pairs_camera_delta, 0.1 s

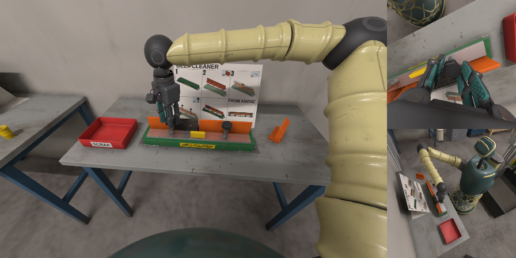R -91 -38 550, 0 74 67, -71 -47 52, 38. Camera 1285, 0 -75 -67

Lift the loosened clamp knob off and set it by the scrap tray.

position x=+0 y=-1 z=-3 rotation rx=+0.0 ry=-17.5 rz=-15.7 grip=-38
